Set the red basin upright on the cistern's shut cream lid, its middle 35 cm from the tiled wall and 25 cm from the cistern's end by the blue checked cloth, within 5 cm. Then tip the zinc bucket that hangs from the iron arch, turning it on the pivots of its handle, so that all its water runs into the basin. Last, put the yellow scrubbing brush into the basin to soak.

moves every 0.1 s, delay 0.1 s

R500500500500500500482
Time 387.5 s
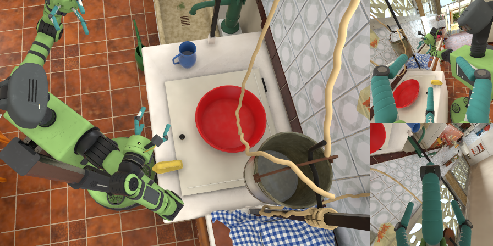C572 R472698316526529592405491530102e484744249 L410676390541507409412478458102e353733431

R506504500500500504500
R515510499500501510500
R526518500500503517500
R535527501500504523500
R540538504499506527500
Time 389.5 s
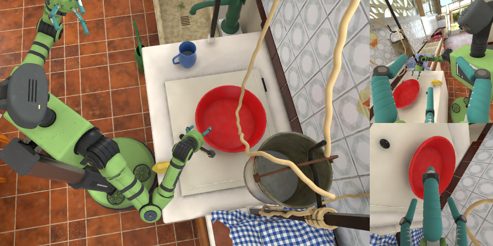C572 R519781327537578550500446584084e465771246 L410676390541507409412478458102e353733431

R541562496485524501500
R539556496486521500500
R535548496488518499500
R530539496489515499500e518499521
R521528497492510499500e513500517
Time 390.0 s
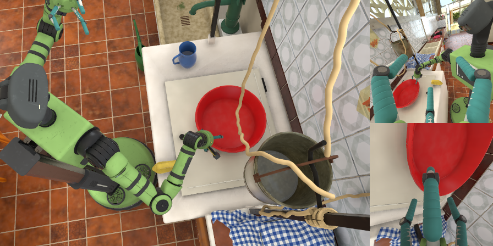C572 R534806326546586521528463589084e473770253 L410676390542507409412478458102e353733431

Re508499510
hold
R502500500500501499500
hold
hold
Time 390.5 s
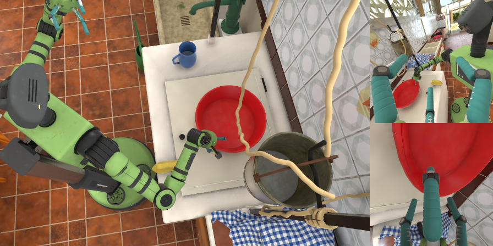C572 R538811325548586513534468588084e476770257 L410676390541507409412478458102e353733431

R505511499
R510521498
R514533496
R517537496
R516538496
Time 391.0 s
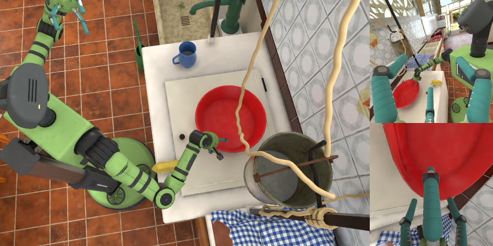C572 R542818324548586513534468588084e476772258 L410676390541507409412478458102e353733431

R515535496
R512529497
R510524497
R506515498
R503508499
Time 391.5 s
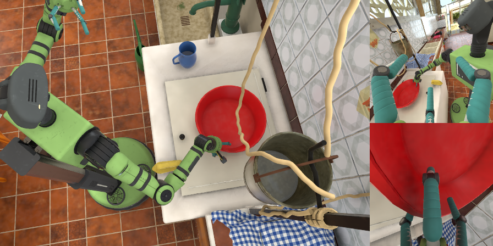C572 R547830323548586513534467588084e475776262 L410676390541507409412478458102e353733431

hold
R500500500500500500460
R500500500500500500460
R500500500500500500460
R500500500500500500460
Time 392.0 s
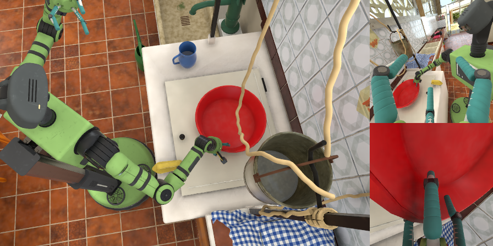C572 R548832323548586513534467588056e474776262 L410676390541507409412478458102e353733431

R500500500500500500460
R500500500500500500473
hold
hold
R500498499
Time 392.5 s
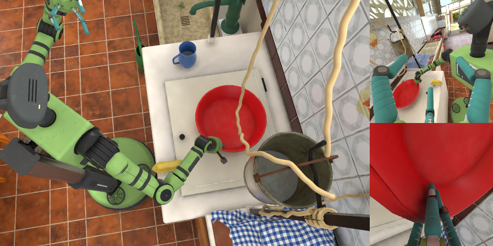C572 R548832323549586514533467588011e474776262 L410676390541507409412478458102e353733431

R501491498
R501482495
R502475494
R501473493
R501478496
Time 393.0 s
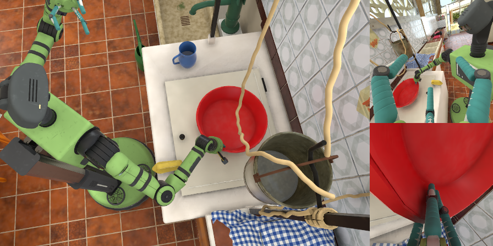C572 R548827321548587512534469589011e475774261 L410676390541507409412478458102e353733431

R500487498
hold
hold
R500498501502500499500
hold
R499499494503503498500
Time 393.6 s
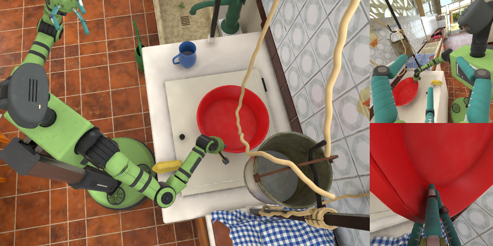C572 R548823320548587512534469589010e476772259 L410676390541507409412478458102e353733431

R498501482504507498500
R496503467504512498500
R494504454504516499500
R493505445504519499500
R492507439504521499500
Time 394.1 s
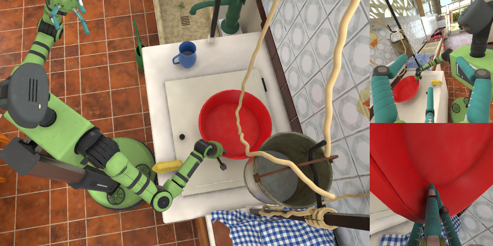C572 R547824312550586509543466584010e472773254 L410676390541507409412478458102e353733431

R492507437503522499500
R492507438503522499500e471504480
R493508443503520498500e474503484
R493512450503516498500e477504487
R494515461502511498500e480505492
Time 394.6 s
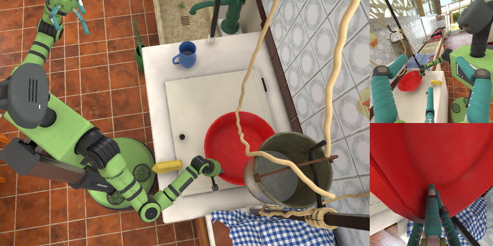C572 R544827287552586497565463566010e460774245 L410676390541507409412478458102e353733431

R496517472
R497513483
R498508492501501499500
R498505497
hold
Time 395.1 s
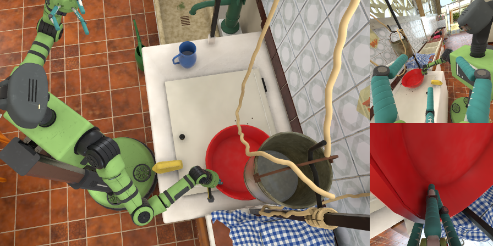C572 R543832276553585493570461559010e454775243 L410676390541507409412478458102e353733431

hold
hold
R499505499500500502540
R499505499500500502540
R500504499500500501540
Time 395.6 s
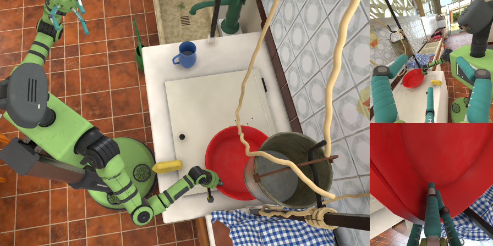C572 R543833276552585492571462559024e454776243 L410676390541507409412478458102e353733431

R500500500501500500540
R499500501500500500528
hold
R500500500
hold
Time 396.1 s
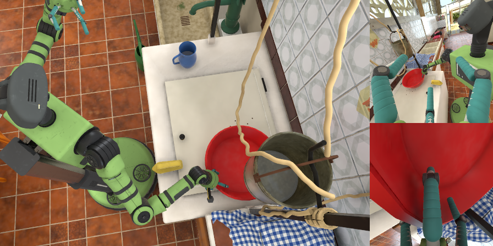C572 R542833276552585492571462559084e454776243 L410676390541507409412478458102e353733431

R498492502
R493479505
R486463509
R481449512
R481442514503499498500
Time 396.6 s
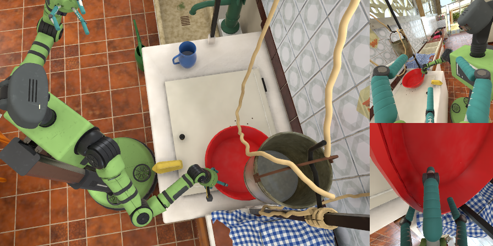C572 R540826277552585492571462559084e454775242 L410676390541507409412478458102e353733431

R484441516509497494500e485493487
R489446517515494489500e475499488
R495453517520491484500e465505490
R499457516523489482500e460508493
R501459515525488480500e459508495
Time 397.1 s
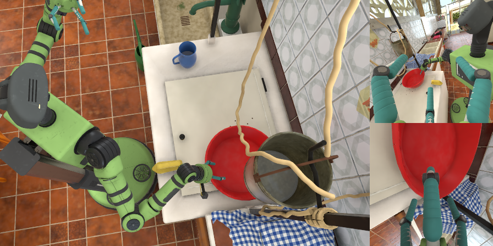C572 R535804284562578510561444556084e447773237 L410676390541507409412478458102e353733431

R501457515525487480500
R500455514524486479500
R500452513524486479500
R498451510523486478500
R498449507523488478500e478504502
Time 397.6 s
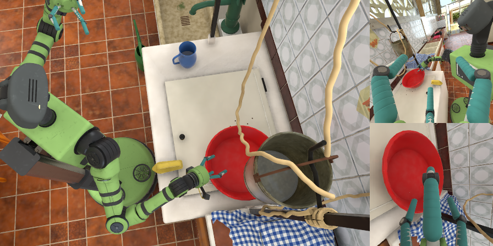C572 R535786291574549546532414540084e432775235 L410676390541507409412478458102e353733431

R497448504523489477500e482511509
R497446502524490476500e486521518
R496445500523491475500e492528526
R496444496524494475500e497535535
R495443492524496475500
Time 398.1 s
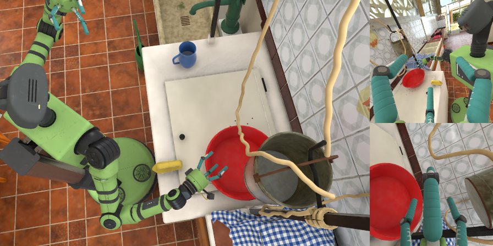C572 R534765292575506566497401512084e425779239 L410676390541507409412478458102e353733431

R495444488524498475500
R496445483524501475500
R497447479525505476500
R499450474525508478500
R500453470526512481460
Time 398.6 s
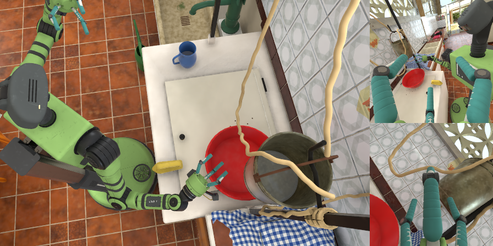C572 R532742286569459560464409479084e429794257 L410676390541507409412478458102e353733431

R502456465526515484460
R505460462527517488460
R508465459526520493460
R511472458526521499460
R514479457524523505470
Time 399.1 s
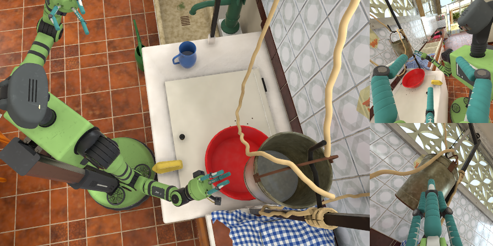C572 R534725271568431524441429461027e437800276 L410676390541507409412478458102e353733431

R516486459522521510500
R517492464519519514500e493477430
R518498469516516518500e493463412
R521505475513512524500
R524511481510509528500
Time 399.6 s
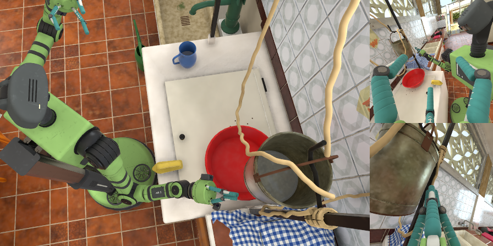C572 R541720255579441485441431458002e438795262 L410676390541507409412478458102e353733431

R525515490506504530500
R523515496503500529500
R519513500501498526500
R514510500501497521500
R508507501
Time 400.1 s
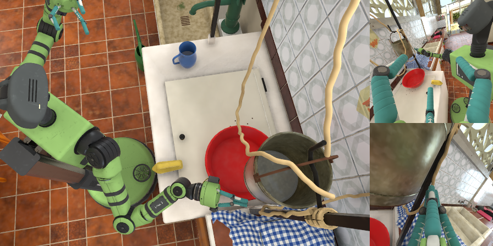C572 R550725252595476478469417455002e441773235 L410676390541507409412478458102e353733431

R504504500500499507500
hold
R501500500
hold
hold
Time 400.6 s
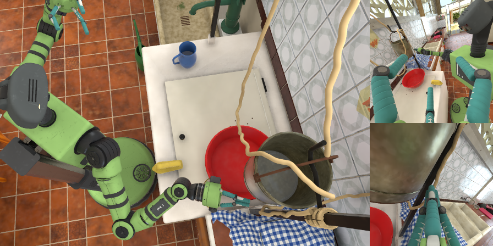C572 R551727252597485479477414454002e442766231 L410676390541507409412478458102e353733431

R506499499
R515497497
R524496494
R530496493
R532496492e523489502
R531495493e522489502
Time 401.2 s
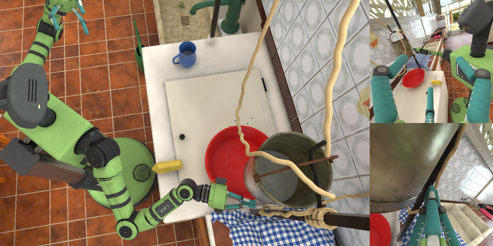C572 R559725250597485479477414454002e449764232 L410676390541507409412478458102e353733431

R530495493e522489503
R529495494e522490504
R528496496501500500500e520490504
R525498499502499500500
R521500504504497500500
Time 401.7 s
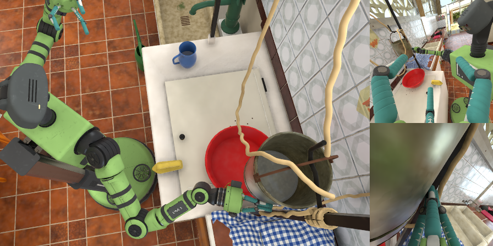C572 R570724248597485479477414454002e456760233 L410676390541507409412478458102e353733431

R516503510505496501500
R513504515507494501500
R512505519508493501500
R513506521509491500500
R514506522509490500500
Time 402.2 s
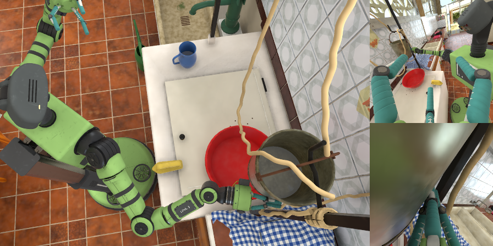C572 R577724251598487484480418446002e462758235 L410676390541507409412478458102e353733431

R515506524510488500500
R514506526510488500500
R513506529512488500500
R512506532512488500500
R511505537514489500500
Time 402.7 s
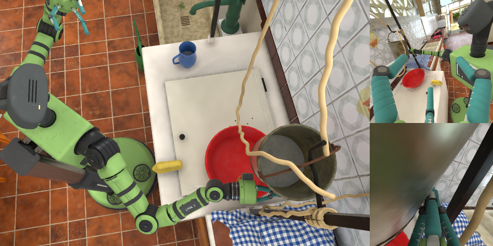C572 R583727260599488498490427433002e465759237 L410676389541507409412478458102e353733431

R508504540515490500500
R505503543516491500500e513507515
R503501544517492500500e512508516
R501499545517493501500
R499498546517493501500
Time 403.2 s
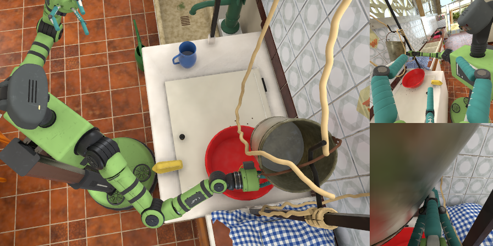C572 R586729275599487508500443418002e470761243 L410676389541507409412478458102e353733431

R498496546517494501500
R498494546517494500500
R498492545517494500500
R497489546517494500500
R497488545517494500500
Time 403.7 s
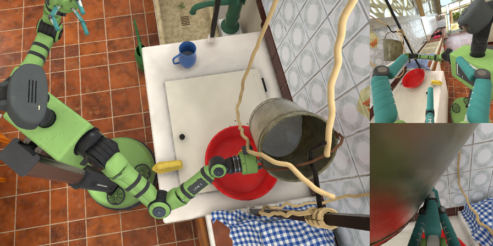C572 R585728292598486513508465407002e475766251 L410676389541507409412478458102e353733431

R496487545517495500500
R495485544517495500500
R494483543516496501500e515503529
R494481541515496501500e515500527
R494481538514496501500
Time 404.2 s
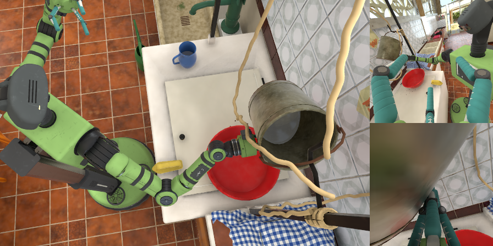C572 R584724308597483516514489402002e481769263 L410676389541507409412478458102e353733431

R494481534514497500500
R494481532513497500500
R494482529511497500500
R495483526509497500500
R495486520507498500500
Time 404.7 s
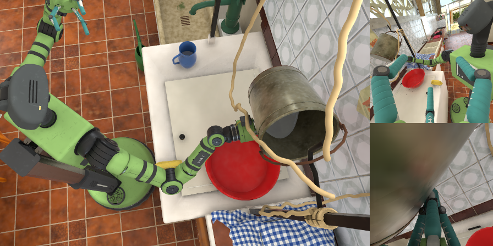C572 R583718320597482516518508402002e485770274 L411676389541507409412478458102e353733431

hold
hold
hold
hold
hold
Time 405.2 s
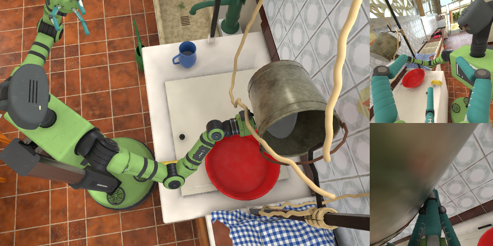C572 R582715324597481516519515403002e487770278 L411676389541507409412478458102e353733431

hold
hold
R497493509502499499500
R496490513504499500500
R496486517506499500500
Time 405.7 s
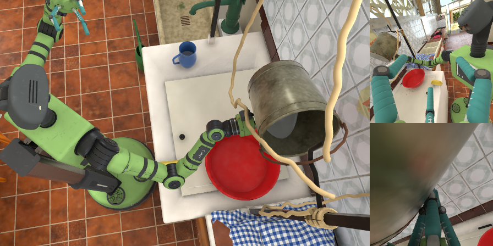C572 R582715324597481517519515403002e487770278 L411676389541507409412478458102e353733431

R495485518507499500500
R495485518507498500500
R495485517507498500500
R495485517507499500500
R495485516507499501500
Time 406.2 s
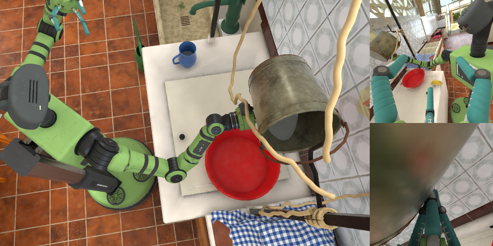C572 R582711329597480516521524405002e488769285 L411676389541507409412478458102e353733431

R495485516507499501500
R495485516507498500500
R495485515507498500500
R495485514507499500500
R495486512507499501500
